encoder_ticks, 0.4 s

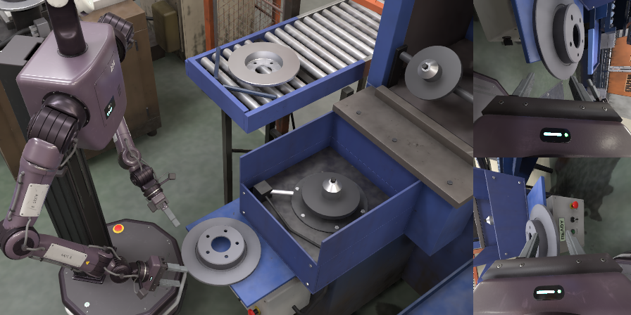R joints -24 38 -39 82 20 14 -73, 343 -220 648, 81 33 -49, -36 -39 -85, 54. L joints -26 17 -46 84 15 2 -108, 274 -13 650, 68 -47 -57, 26 -57 78, 71. Torso joints 762. Camera 691 -1074 2149, -13 68 -72, 98 18 0
1776,2482,1604,2976,2275,2206,1219,54,1749,2240,1527,3006,2219,2070,823,71,762

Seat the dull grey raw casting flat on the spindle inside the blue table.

1834,2440,1592,2914,2251,2208,1213,54,1800,2196,1525,2931,2207,2078,828,71,762
